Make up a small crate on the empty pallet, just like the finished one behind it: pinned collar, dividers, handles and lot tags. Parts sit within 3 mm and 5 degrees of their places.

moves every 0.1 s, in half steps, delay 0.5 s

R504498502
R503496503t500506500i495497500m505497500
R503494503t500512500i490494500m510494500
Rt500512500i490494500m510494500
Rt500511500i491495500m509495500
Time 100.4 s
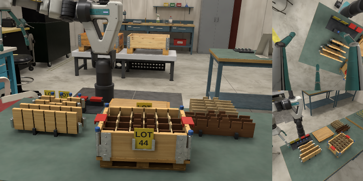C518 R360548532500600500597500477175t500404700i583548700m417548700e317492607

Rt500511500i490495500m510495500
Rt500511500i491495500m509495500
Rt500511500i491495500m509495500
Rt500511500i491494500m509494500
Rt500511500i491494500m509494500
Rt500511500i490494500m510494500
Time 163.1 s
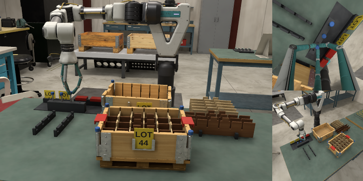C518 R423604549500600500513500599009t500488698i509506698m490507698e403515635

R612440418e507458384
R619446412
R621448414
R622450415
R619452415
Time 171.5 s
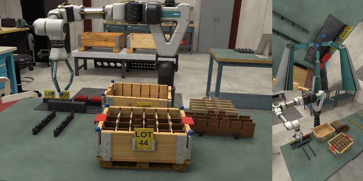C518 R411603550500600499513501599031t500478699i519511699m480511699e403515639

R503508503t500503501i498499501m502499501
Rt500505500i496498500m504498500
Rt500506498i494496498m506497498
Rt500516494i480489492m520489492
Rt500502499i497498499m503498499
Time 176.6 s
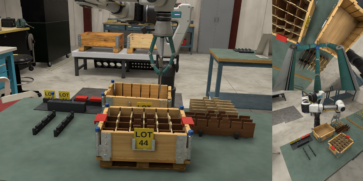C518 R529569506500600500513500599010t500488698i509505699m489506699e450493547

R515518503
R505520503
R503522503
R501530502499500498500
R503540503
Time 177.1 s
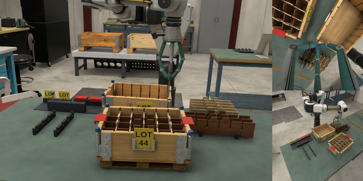C518 R538574506499600501512499599010t500488698i509505699m489506699e458495542

R503546503497500497500
R503548503496500498500
R501542502
R501534502
R503520503
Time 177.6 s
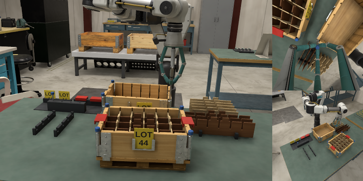C518 R538580506500600501512499599010t500488698i509505699m489506699e458498542

hold
hold
hold
R503516500501500502500
R503534500504500502500
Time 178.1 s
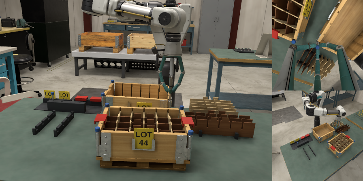C518 R538588506501600499512501599010t500488698i509505699m489506699e457502541

R503542500
R503534500
R501520502
hold
hold
Rt500508497i489494495m512492495
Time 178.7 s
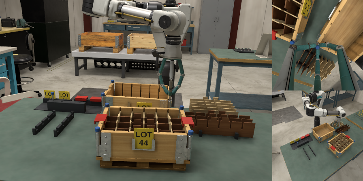C518 R538592506500600500512500599010t500488698i509505699m489506699e458505541

Rt500503499i496498499m504497499
Rt500499500i501500500m500501500
Rt500499500i501501500m499501500
Rt500499500i502501501m499501500
Rt500498500i503502501m499501500
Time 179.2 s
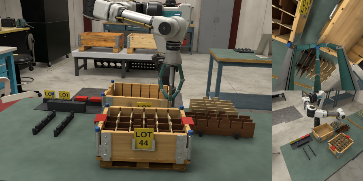C518 R538595506500600501512499599010t500488698i509505698m489506699e459506540

Rt500497500i504502501m498501500
Rt500498500i505503501
hold
Rt500501500i506503502
R501496504i506503502
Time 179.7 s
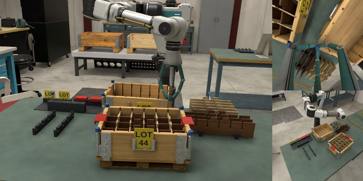C518 R538595506500600501512499599014t500486699i510505698m487507699e459506540

R501480504
R497460505i505503502
R478450511t500499500
R449454520t500496500i502501500m497502500e449472530
R409470532t500494501i503502500m496503500
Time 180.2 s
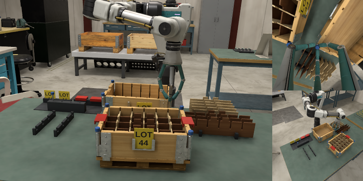C518 R538595506500600501512499599018t500484699i511507697m485508699e459506540

R379484542
R360496551
R352502552t500499500
R351506553
R351506553e391510619
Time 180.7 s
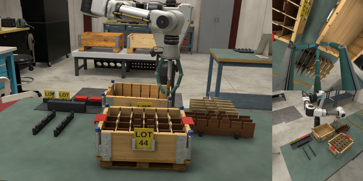C518 R533588508500600501512499599026t500481699i518510699m483509699e451501545

R352506554e400506627
R354504553
R354506553
R352506552
R351506553
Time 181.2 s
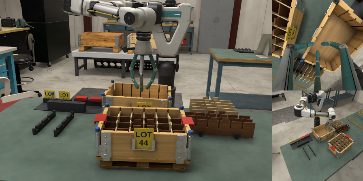C518 R503588517500600500512500599032t500478699i520511700m481511699e425503566

R351506553500502503500
R351504553
R351504553
R351506553
R352506552
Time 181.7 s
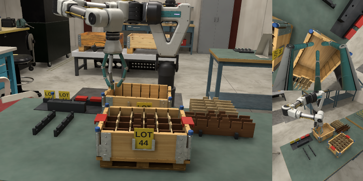C518 R471590528501600500512500599032t500478699i520511700m481511699e409507595

R352506554
R352506554
R355508552
R364512547498500501500
R392522539
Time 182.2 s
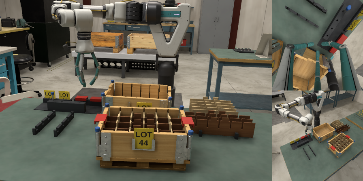C518 R438591539500600500513500599032t500478699i520511700m481511699e403512622

R422532529e505512530
R459542516
R482546507
R497532503
hold
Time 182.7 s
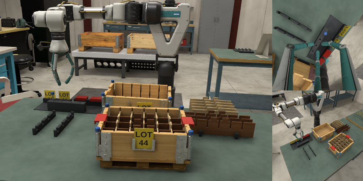C518 R407594549500600500513500599032t500478699i520511700m481511699e403515639

R504504502
hold
R504498502
hold
hold
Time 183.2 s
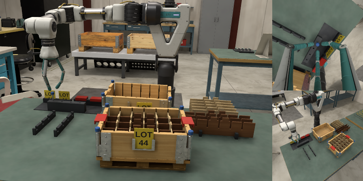C518 R399602552500600500513500599032t500478699i520511700m481511699e403516640

hold
hold
R503496500
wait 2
R504508502
R504520502t500502500i498499500m501499500
R504528505t500505499i493496498m506496499
R503528503t500502500i498499500m501499500
R503518503t500504500i496498500m503498500
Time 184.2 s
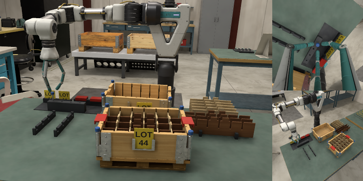C518 R400603552500600500513500599032t500478699i520511700m481511699e403516640

Rt500504501m503499501
Rt500504500i496498500
Rt500504500i497498500m504498500
Rt500511496i487492495m513492495
Rt500502500i499499500m501499500
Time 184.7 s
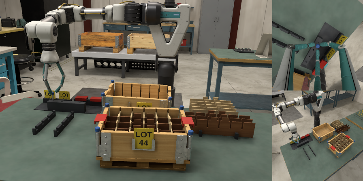C518 R400607552500600500513500599024t500481699i516509699m484509699e403516639

Rt500505499i494496498m507496498
Rt500510497i488493496m513492495
Rt500512495i485491494m515491493
Rt500509496i489494495m511493495
Rt500506498i492495497m509494497
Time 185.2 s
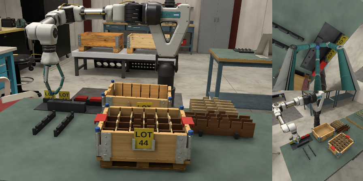C518 R400608552500600500513500599011t500488699i511506699m489506699e403516640

R503494500t500507498i490494496m510494496
R503476500t500510497i487492495m513492495
R503454500
R503418503i488493495
R504390502t500509497m512493495
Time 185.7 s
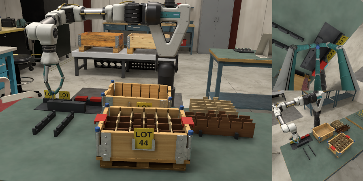C518 R400608552500600500513500599011t500488698i510506699m490506699e403516640

R504374502i489493496
R507374502t500508497
R518394503i489494496
R539416503m511493495
R578442505
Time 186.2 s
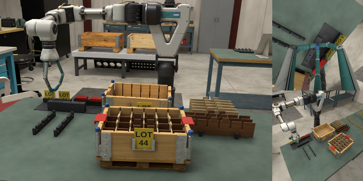C518 R400600552500600499513501599011t500488699i510506699m490506699e403516641

R613458507t500510497i487492495m513492495
R639472506i486492494m514492494
R650480507
R653484507
R654486509
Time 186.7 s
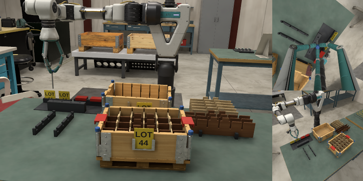C518 R403578552500600499513501599011t500488698i510506699m490506699e403514641

R654486509e498484444
R654486509
R654486509
R654488509
R654486509e514462396
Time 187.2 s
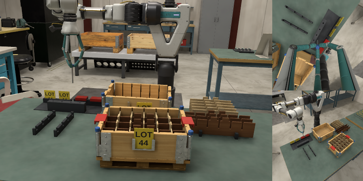C518 R432573553499600499513501599011t500488699i510506699m490506699e403513634

R654486509e524438386
R654484509e536430375
R655486510502500499500e551434365
R652488510
R652486510
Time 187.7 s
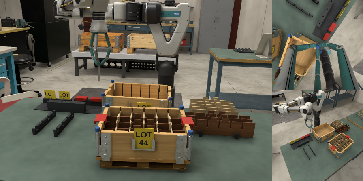C518 R464570554499600499513501599011t500488699i510506699m490506699e404509613

R652486510
R652486510
R648490508e614460380
R638494509e615464397
R609502508
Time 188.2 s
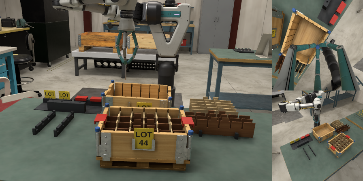C518 R496568555499600500513500599011t500488699i510506699m490506699e416494582

R577510508
R541510505
R517506504
hold
hold
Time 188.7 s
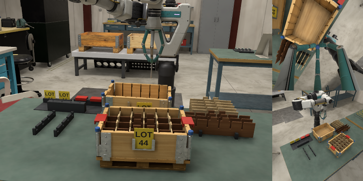C518 R527566557499600500513500599011t500488699i510506699m490506699e442485555

hold
R504498502
R517504501
R537516503
R555526503500498497500
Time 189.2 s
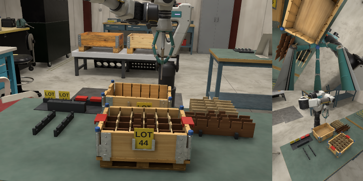C518 R534568557500600500513500599011t500488699i510506699m490506699e446485552

R565530503
R557528502
R534526503
R515522503
R504522502m513491495
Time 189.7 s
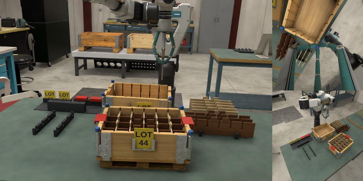C518 R536569557500600500512500599011t500488699i510506699m490506699e451486549

R501526502
R501536502502500499500
R503544503
R501548502504500499500e496530495
R503546503i488492495
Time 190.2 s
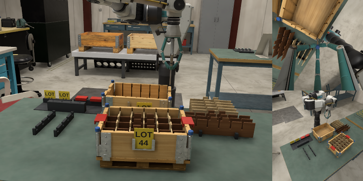C518 R545575557501600500512499599011t500488699i510506699m490506699e458489544

R503538500
R503528503
hold
hold
Rt500509497m512493495
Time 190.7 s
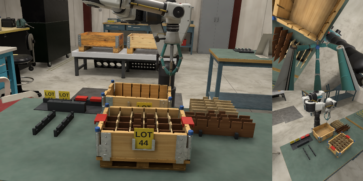C518 R545584557502600502512498599011t500488699i510506698m490506699e458494542

hold
hold
hold
hold
R501500502
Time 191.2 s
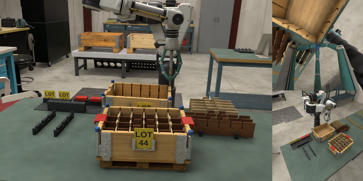C518 R545589558502600503512497599011t500488699i510506698m490506699e458497542

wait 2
R504516502498500501500
R505532503496502501500
R505540503
R504532505
R503520503498500501500
hold
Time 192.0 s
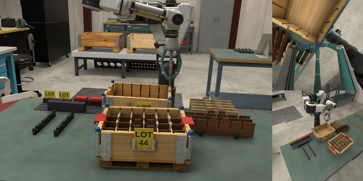C518 R545589558502600502512497599011t500488699i510506698m490506699e458497542

Rm513492494
Rt500510497i486492494m514491494
Ri486491494m515491494
Rt500511497i485491494
Rt500505498i492495497m508495497
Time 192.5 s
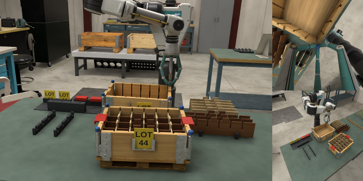C518 R545595558501600501513499599011t500488698i510506698m490506699e460500540

Rt500499500i500500501m500499500
Ri501500500m499500500
Rt500498500i502501500m499501500
Rt500498500i502501500m499501500
Rt500497500i503502500m498501499
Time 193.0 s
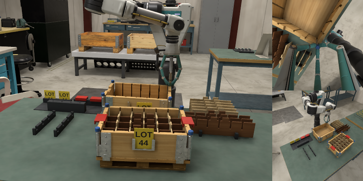C518 R545595558501600500513500599011t500488698i510506699m490506699e461500540

Rt500496501i504502501m498501500
Rt500496501i505502501
R501490502t500496501i505503501
R501470502t500496501i505503501
R506452498m499501500
R512446492t500500501m498501500
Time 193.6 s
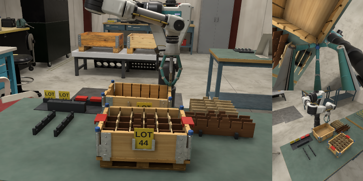C518 R545595558501600500512500599015t500486698i511507698m487507699e461500540

R528460474t500499500m497502500
R548484449t500499500e532490488
R570508422t500499500
R585528405
R594540397498500501500
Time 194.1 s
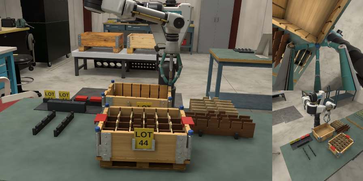C518 R545591557501600500513499599023t500481699i516509699m485508699e460497541

R594546394
R595548393i501501501
R595548393497500500500
R592546396
R589544401
